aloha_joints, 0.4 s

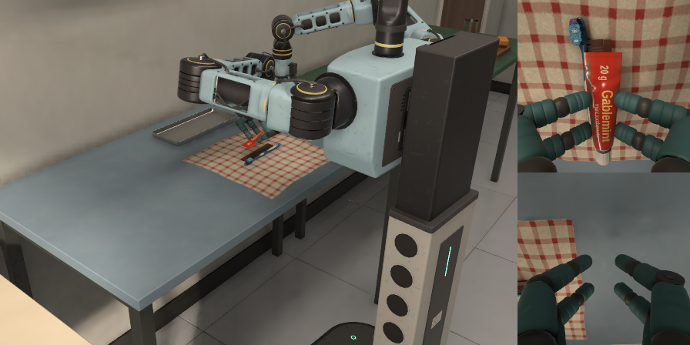R joints 112 36 -118 88 -71 77 -48, 527 -186 92, 0 0 -100, 6 -100 0, 24, tips 19 -20 131, 19 20 131, -19 20 131, -19 -19 131. L joints 94 18 -101 95 -87 80 81, 437 7 38, 0 0 -100, 100 7 0, 19, tips 19 17 108, 19 -18 108, -19 -18 109, -19 18 109. Torso joints 649. Base. Camera -588 1058 715, 62 -63 -47, -72 -70 0
[1.642, 0.307, -1.761, 1.664, -1.523, 1.398, 1.412, 0.17, 0.019, 0.017, 0.108, 0.019, -0.018, 0.108, -0.019, -0.018, 0.109, -0.019, 0.018, 0.109, 1.959, 0.627, -2.063, 1.528, -1.245, 1.342, -0.844, 0.21, 0.019, -0.020, 0.131, 0.019, 0.020, 0.131, -0.019, 0.020, 0.131, -0.019, -0.019, 0.131, 0.649, 0.000, 0.000, 0.000]

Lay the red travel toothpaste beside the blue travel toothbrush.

[1.596, 0.301, -1.798, 1.653, -1.569, 1.352, 1.452, 0.03, 0.019, 0.015, 0.107, 0.019, -0.015, 0.107, -0.019, -0.013, 0.106, -0.019, 0.013, 0.106, 1.959, 0.627, -2.063, 1.529, -1.245, 1.342, -0.844, 0.22, 0.019, -0.020, 0.131, 0.019, 0.020, 0.131, -0.019, 0.020, 0.131, -0.019, -0.020, 0.131, 0.649, 0.000, 0.000, 0.000]
